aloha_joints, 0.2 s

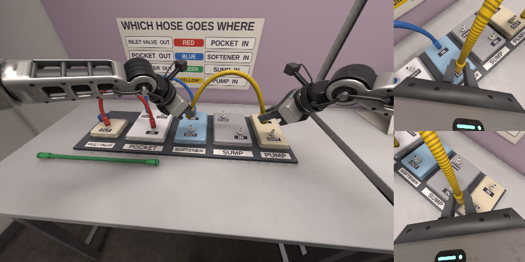R joints 105 65 -104 112 -99 45 2, 528 -219 1002, 60 36 -72, 68 -70 22, 19. L joints 101 34 -101 100 -105 45 16, 553 24 1002, 52 -46 -72, -80 -56 -22, 20. Torso joints 379. Base. Head 0 39. Camera 126 0 1264, 78 0 -63, 0 -100 0
[1.764, 0.586, -1.755, 1.741, -1.830, 0.789, 0.278, 0.18, 1.833, 1.142, -1.822, 1.953, -1.729, 0.781, 0.042, 0.18, 0.379, 0.000, 0.000, 0.000, -0.001, 0.682]

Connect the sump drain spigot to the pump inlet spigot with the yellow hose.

[1.700, 0.453, -1.722, 1.575, -1.900, 0.709, 0.382, 0.00, 1.767, 1.145, -1.799, 1.820, -1.656, 0.653, -0.018, 0.00, 0.379, 0.000, 0.000, 0.000, -0.001, 0.682]
